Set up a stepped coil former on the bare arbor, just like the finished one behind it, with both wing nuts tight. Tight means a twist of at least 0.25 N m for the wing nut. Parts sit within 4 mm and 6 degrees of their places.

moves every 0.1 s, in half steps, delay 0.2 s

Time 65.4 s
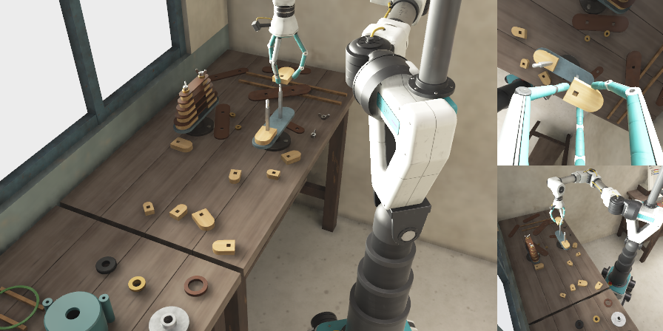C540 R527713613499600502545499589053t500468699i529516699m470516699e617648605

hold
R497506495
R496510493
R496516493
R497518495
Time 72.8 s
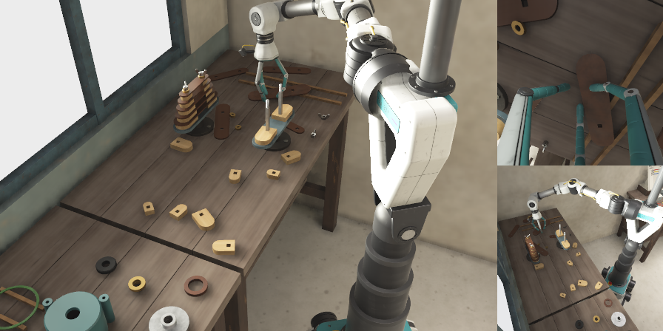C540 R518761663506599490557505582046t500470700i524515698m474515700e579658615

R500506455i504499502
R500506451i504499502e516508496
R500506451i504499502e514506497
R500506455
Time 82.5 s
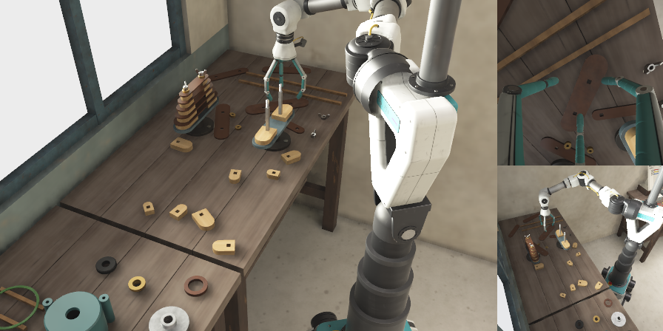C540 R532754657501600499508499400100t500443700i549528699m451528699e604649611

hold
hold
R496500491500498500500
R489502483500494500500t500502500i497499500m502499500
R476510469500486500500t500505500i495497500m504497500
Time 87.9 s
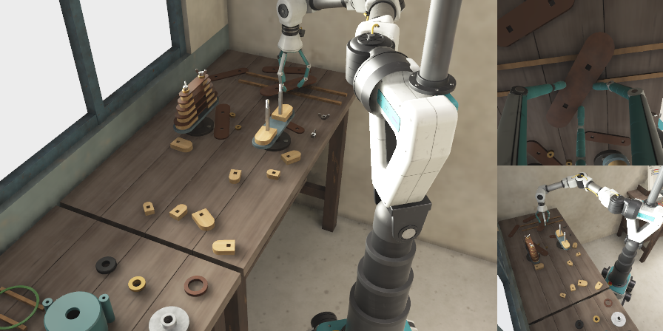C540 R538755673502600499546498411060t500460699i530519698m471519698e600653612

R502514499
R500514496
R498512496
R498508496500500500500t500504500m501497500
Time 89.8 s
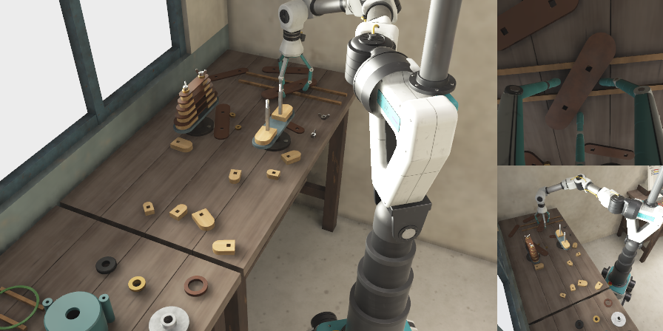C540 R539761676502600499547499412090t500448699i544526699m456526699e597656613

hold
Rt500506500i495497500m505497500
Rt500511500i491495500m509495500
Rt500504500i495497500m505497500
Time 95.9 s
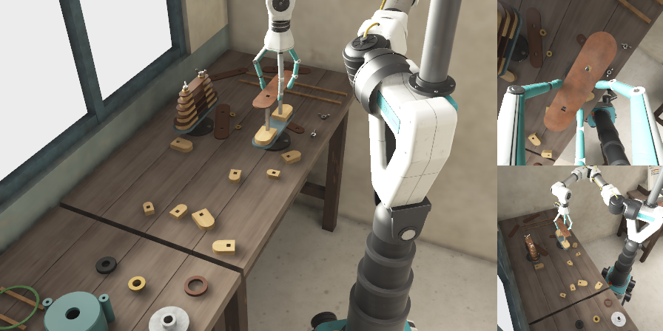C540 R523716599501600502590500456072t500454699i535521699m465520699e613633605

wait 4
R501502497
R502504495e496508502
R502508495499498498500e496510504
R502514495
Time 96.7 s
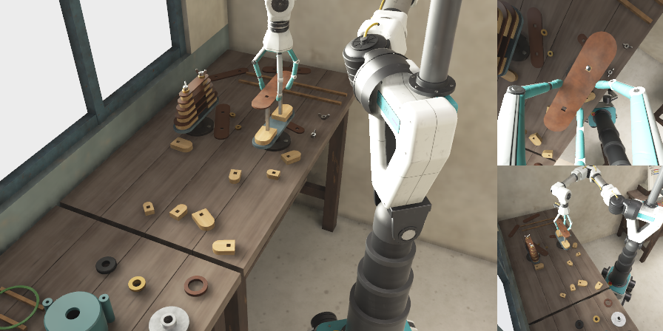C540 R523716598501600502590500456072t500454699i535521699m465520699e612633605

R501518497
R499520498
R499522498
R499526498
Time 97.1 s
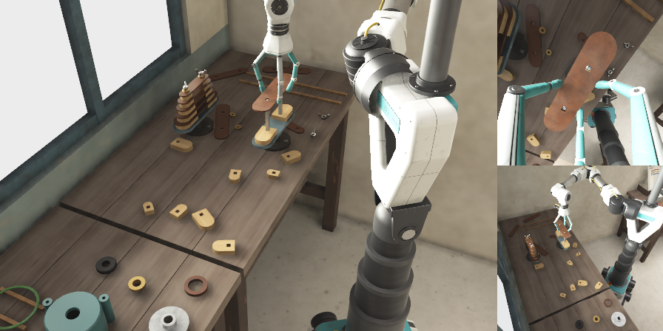C540 R523719598502600502590499457072t500454699i535521699m465520699e612634606

R501530497
R500534496
R500548496
R500564496e488514508
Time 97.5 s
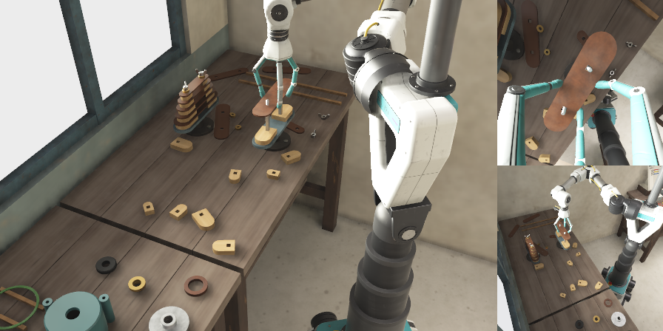C540 R523723598502600502590499457072t500454699i535521699m465520699e611635606

R499576498e485518510
R499576498e483518511
R499568498e478514511
R499554498503500501500e482510509
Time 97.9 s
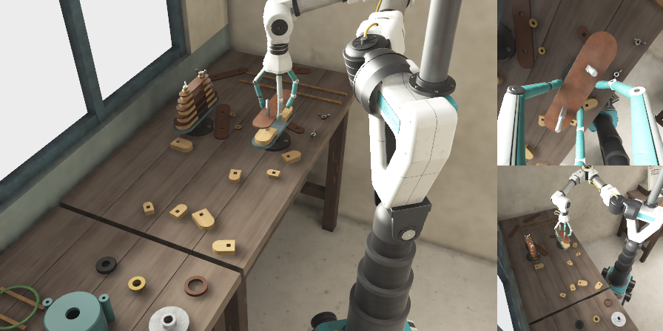C540 R523735598502600502590499457072t500454699i535521699m465520699e609637607

R499538498
R499524498t500506500i500496500m501496500
R499512498500500500500t500502500i500498500m500499500
R499506498t500499500i501500500m499500500
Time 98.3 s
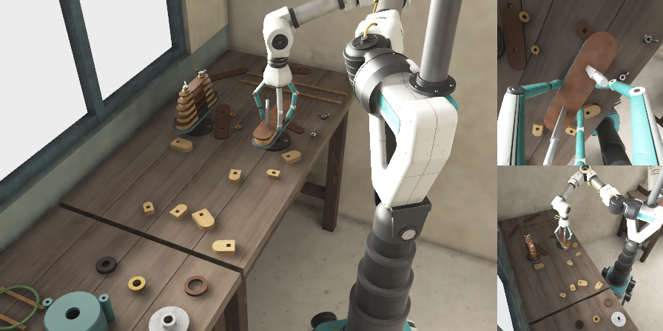C540 R523744598502600503590500457072t500454699i535521699m465521699e606638609

Rt500498500i501500500
Rt500498500i502500500m498500500
Rt500497500i503501500m497500500
Rt500495500i508503500m492503500
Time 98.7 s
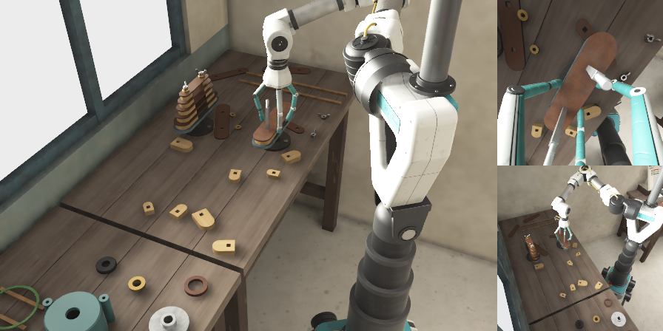C540 R523745598502600502590499457074t500453699i535523699m465522699e605638609

Rt500495500i510504500m489504500
Rt500498500i507502500
Ri502501500m497502500
hold
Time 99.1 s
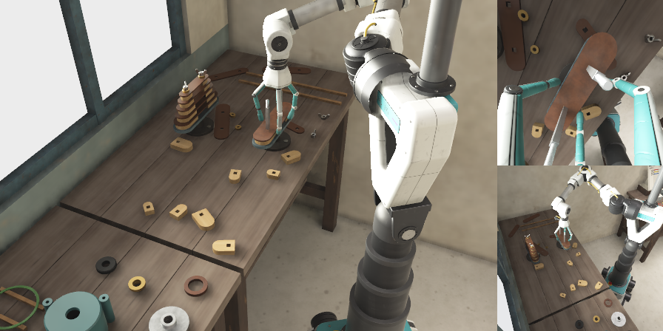C540 R523745598502600503590500457091t500447699i544526699m455525699e605638609

hold
R501490497
R499478494
R492466484500502500500
R482462469500506500500
R464474442500510500500
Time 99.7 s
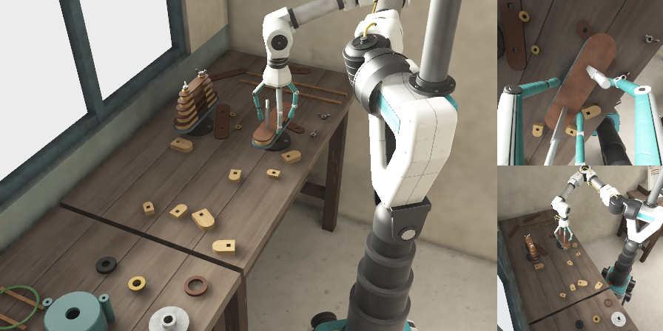C540 R523743598502600503590500457092t500447699i545527699m454527699e605638609

R448490417500516500500e430522526
R432498393500520500500e402532533
R424500382498522501500t500503500i498498500m503498500e378540529
R420500374498524501500t500509500i493495500m508495500
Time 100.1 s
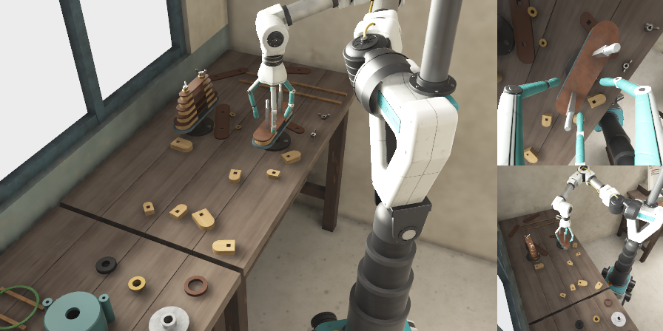C540 R518738589502600502588500452092t500447699i545527699m454527699e599639611

R423502375498524501500t500512500i490494500m511494500
R425504374500524500500t500503500i496498500m504498500
R425502376500524500500t500506499i492495499m508496499
R427502375498524501500t500503500i497498500m502498500
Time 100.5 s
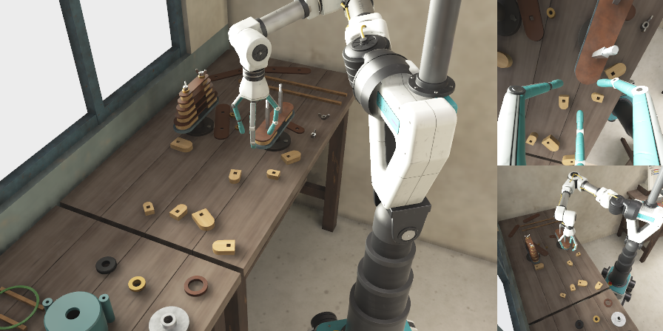C540 R504738568502600502580500440075t500456699i539522699m462522699e575646615

R430500376498524501500t500505500i495497500m504497500
R432502375498524501500t500500501i501501501m499500501e354538454
R429506374498522501500
R428520377498522501500
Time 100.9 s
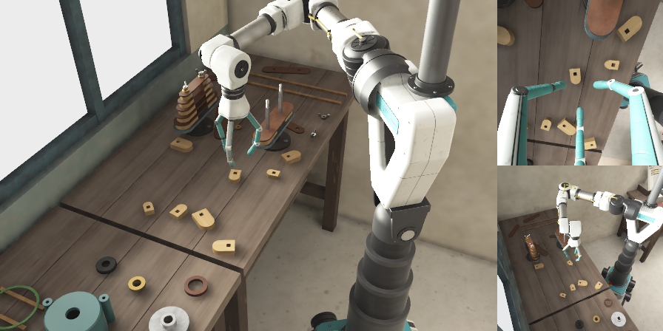C540 R491738545502600501570499428064t500461699i533519699m466519699e546655612

R431540378498522501500
R437562391498522501500
R443576408499518503500
R460566437499512503500
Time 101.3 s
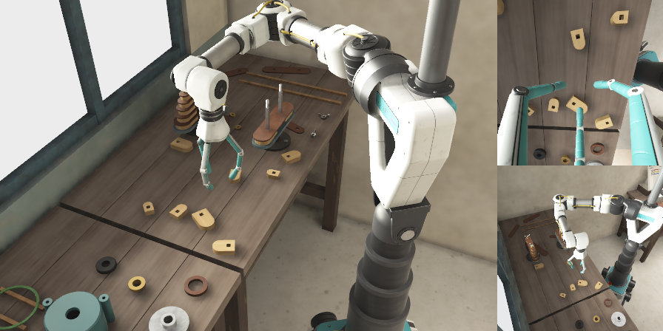C540 R478741523503600500559498419066t500461700i534520700m466519699e520662599

R479546461499508503500
R494522483
hold
hold
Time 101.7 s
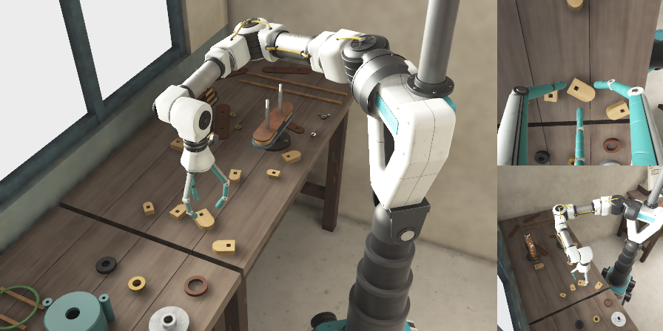C540 R470753510503600500552498414066t500461700i534520700m466519699e508670588

hold
hold
hold
hold
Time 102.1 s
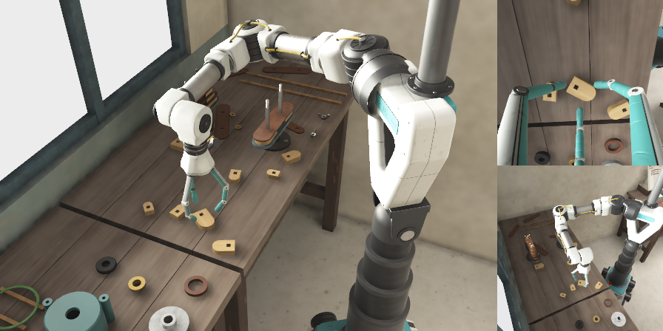C540 R470754509502600499551498414066t500461700i534520700m466519699e507670588

R504500498
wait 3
R502516499
R500530500502498499500
R500540500
R500538500
R502530499
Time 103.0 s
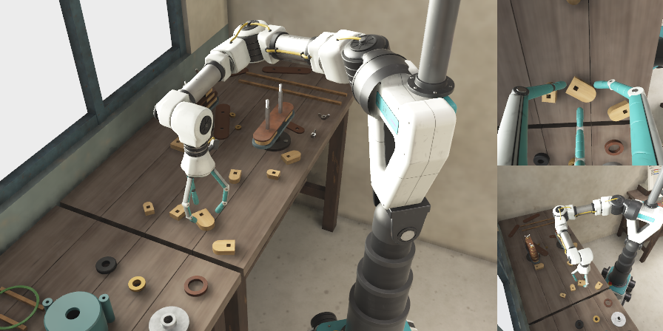C540 R470756509502600499551498414066t500461700i534520700m466519699e507671588

R503520501
R502512499
hold
hold
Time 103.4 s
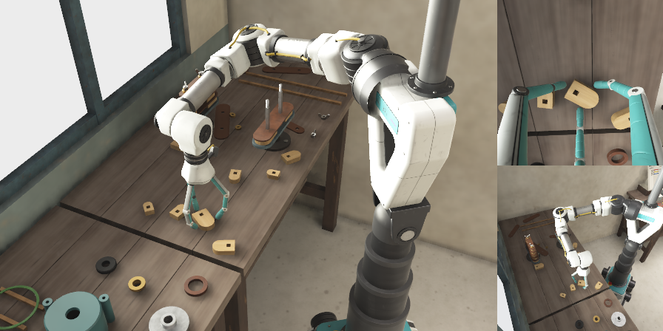C540 R470762510502600500552499414066t500461700i534520700m466519699e507673587

Rt500503500i497498500m502499500
Rt500509500i493496500m507496500
Rt500513500i489494500m510494500
Rt500512500i490494500m510494500
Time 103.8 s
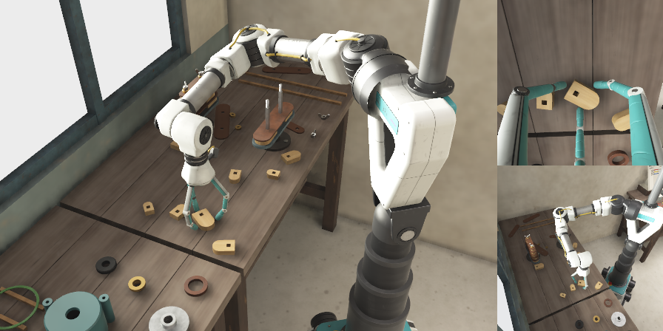C540 R470762510502600500552499414062t500463700i532519700m467519699e507673587

Rt500506500i499499500m501500500
Rt500503499i494497498m506498499
Rt500503498i490496497m510496497
Rt500502498
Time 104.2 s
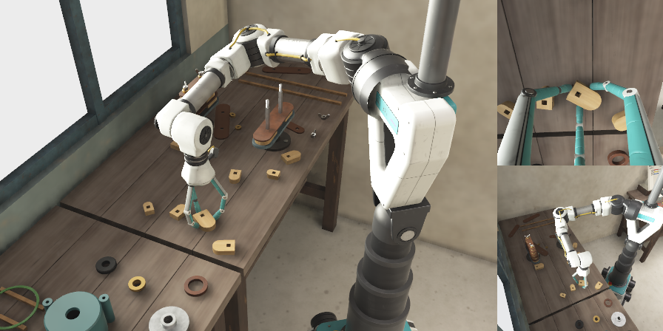C540 R470762510502600500552499414046t500474700i527515700m472515700e507673587

Rt500502499i491498498m509497498
R502492499m508499498
R502484499i491499498
R502474499
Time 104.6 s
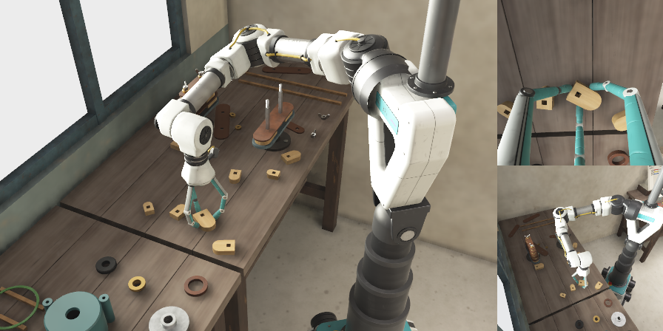C540 R470762510502600500552499414044t500474699i526514700m473514699e507673587

R501466497
R501460497t500501500
R501458497
R504470498i491499498
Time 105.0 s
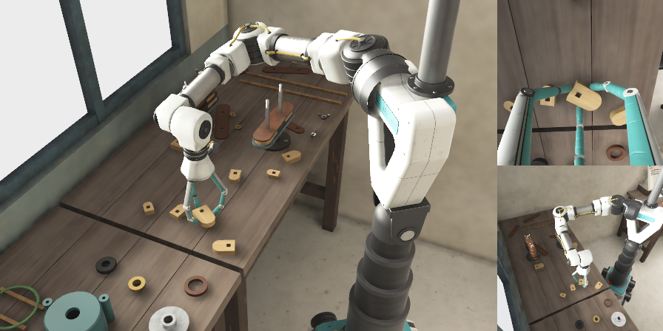C540 R470757510502600500552499414044t500475699i526515700m473515699e507672587

Rt500501500
hold
Rm509499498
hold
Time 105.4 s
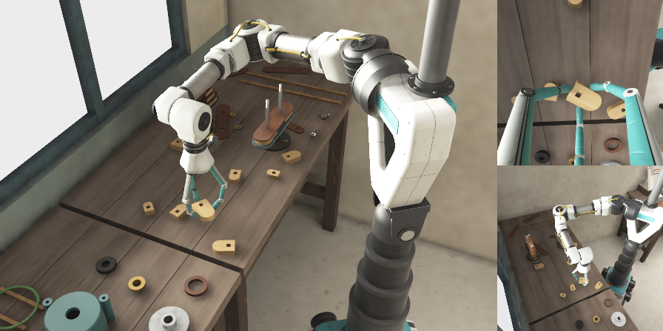C540 R470753510502600500552499414044t500475699i525515700m473515699e507670588

R502498499
R506490504500504500500
R512478516500508500500
R529450541500516500500
R546422571500526500500
R562398599500536500500
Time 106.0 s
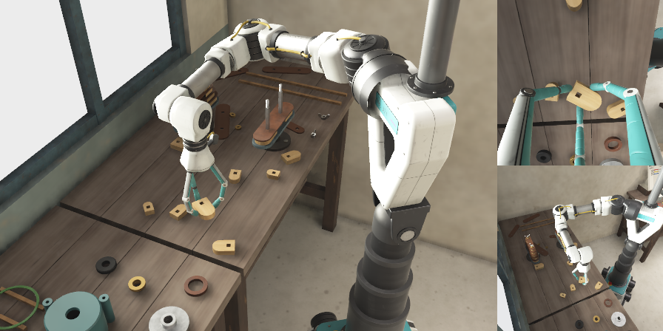C540 R470751511502600500550499413044t500475699i526515700m473515699e508669589

R568388616500542500500
R575386624499546498500
R577390625499546498500
R579400624499546498500
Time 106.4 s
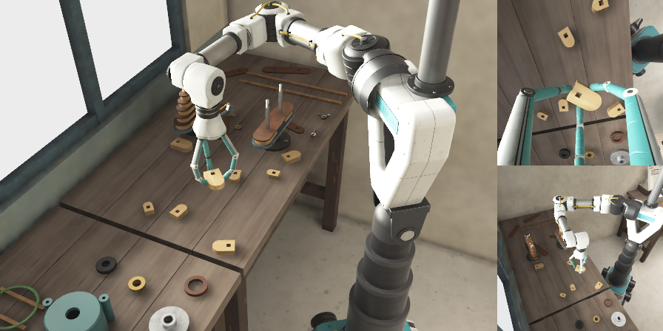C540 R479734527501600499532498405044t500475699i526515700m473515699e524661602

R578414622501546497500
R580442626501548497500i491498498e670468528
R583468627501546497500t499500500e680478516
R587488627501546497500
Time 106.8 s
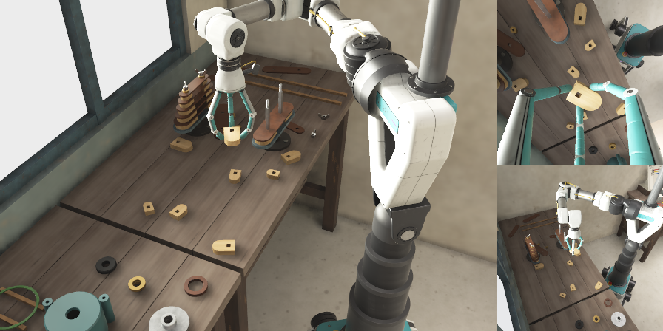C540 R493716550501600497503497400044t500475699i526515700m473515699e553651614

R586496625502546499500
R574500613502542499500
R561504597500536500500
R542510566500526500500
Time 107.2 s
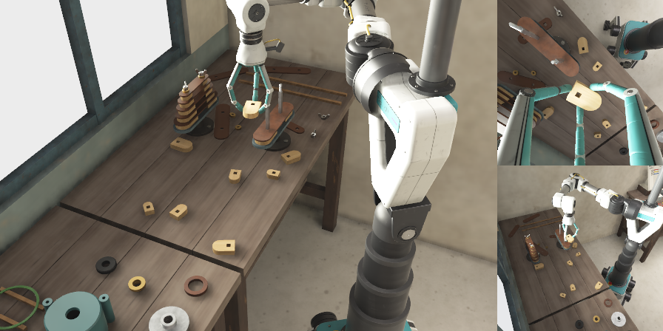C540 R508712573501600497474497403045t500474699i526515700m473515699e584647615

R526514539502516499500
R512512514
hold
Rt500503499i493496498m507496499
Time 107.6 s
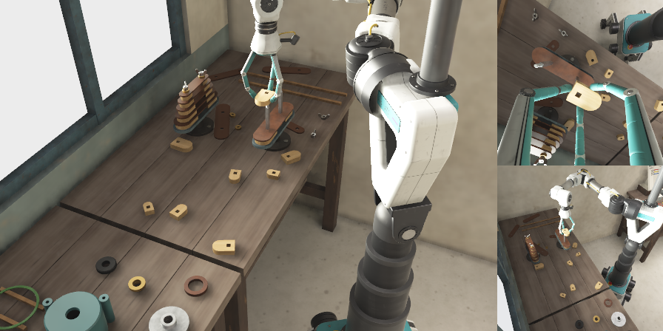C540 R516713587500600497457497410045t500474699i526515700m473515699e601645611

hold
hold
Rm508497498
Rm508498498
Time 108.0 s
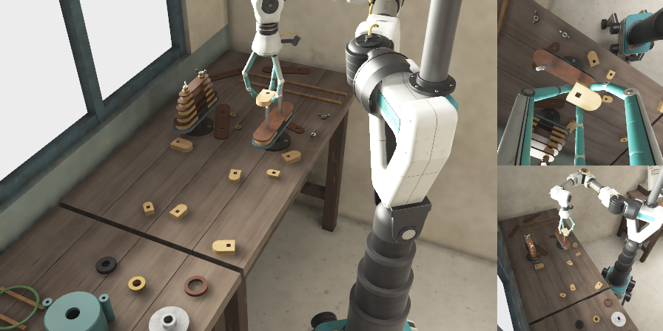C540 R517714587501600497457498410044t500475699i526514699m473514699e601645611

hold
Ri492498498
hold
hold
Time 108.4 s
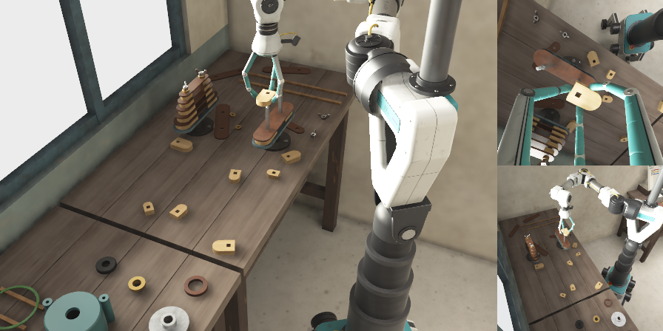C540 R517714587501600497457498410044t500475699i526514699m473515699e601645611

hold
hold
R499502498
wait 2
R501500497
Re500508500
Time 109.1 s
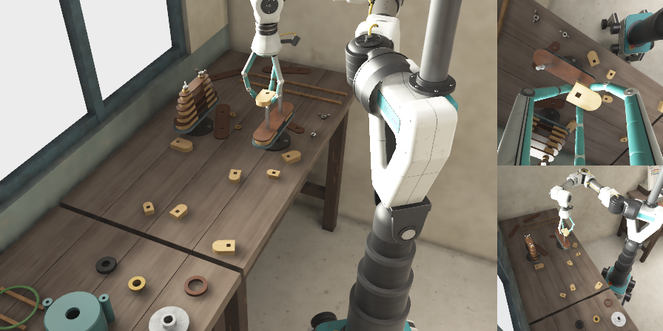C540 R516714587501600497457498410044t500475699i526514699m473515699e601645611

hold
Rt500502500i492498499m509497499
R501504497500502500500
R502506495
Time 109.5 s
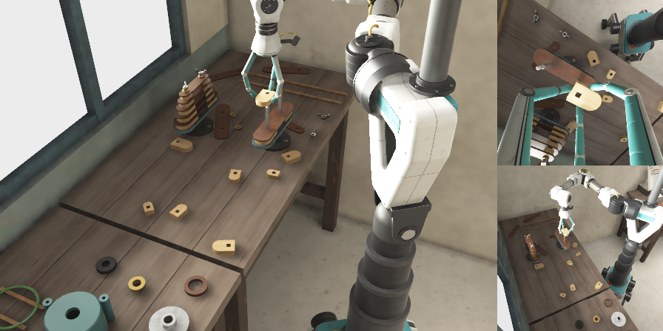C540 R516714587501600497457498410044t500475699i526514699m473515699e601646611

R502512495498502501500i491498498
R501516497m508498498
R502518499
R502518499
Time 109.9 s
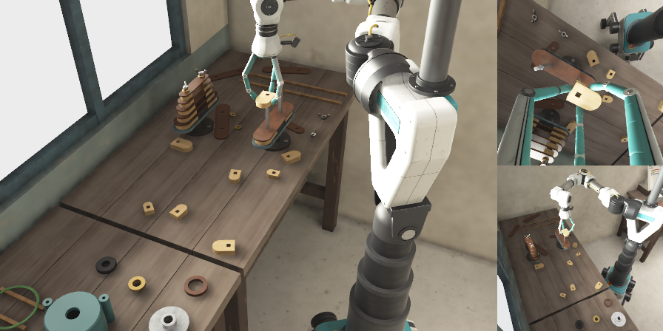C540 R516715587500600497456497410044t500475699i526514700m473515700e601646611

R501522497
R500526496
R500530496
R501534497m509498498
